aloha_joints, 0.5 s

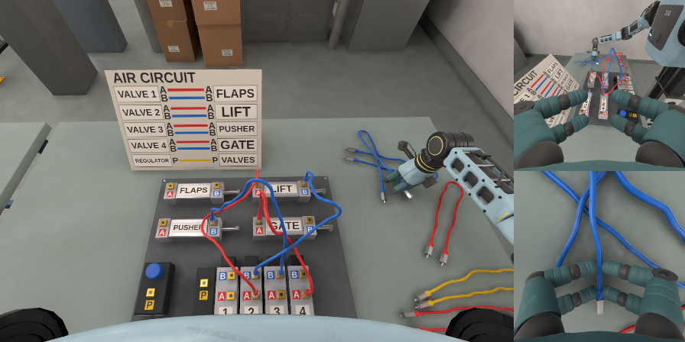R joints 29 50 -36 66 60 -72 71, 493 -441 820, 8 3 -100, 35 -94 0, 3, tips 19 -9 109, 19 10 109, -19 11 107, -19 -11 107. L joints -18 69 44 86 142 -110 17, 347 416 1222, 9 -94 -34, -99 -10 1, 25, tips 19 21 109, 19 -21 109, -19 -21 109, -19 21 109. Torso joints 793. Base. Head 0 57. Camera 123 0 1479, 54 0 -84, 0 -100 0
[-0.320, 1.197, 0.774, 1.496, 2.480, -1.923, 0.293, 0.23, 0.019, 0.021, 0.109, 0.019, -0.021, 0.109, -0.019, -0.021, 0.109, -0.019, 0.021, 0.109, 0.499, 0.868, -0.620, 1.153, 1.041, -1.258, 1.237, 0.02, 0.019, -0.009, 0.109, 0.019, 0.010, 0.109, -0.019, 0.011, 0.107, -0.019, -0.011, 0.107, 0.793, 0.000, 0.000, 0.000, 0.000, 0.997]

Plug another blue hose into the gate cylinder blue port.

[-0.320, 1.196, 0.775, 1.497, 2.479, -1.923, 0.293, 0.23, 0.019, 0.021, 0.109, 0.019, -0.021, 0.109, -0.019, -0.021, 0.109, -0.019, 0.021, 0.109, 0.503, 0.896, -0.605, 1.208, 1.052, -1.300, 1.260, 0.00, 0.019, 0.001, 0.101, 0.019, -0.004, 0.098, -0.019, -0.001, 0.099, -0.019, 0.001, 0.099, 0.793, 0.000, 0.000, 0.000, -0.002, 0.996]
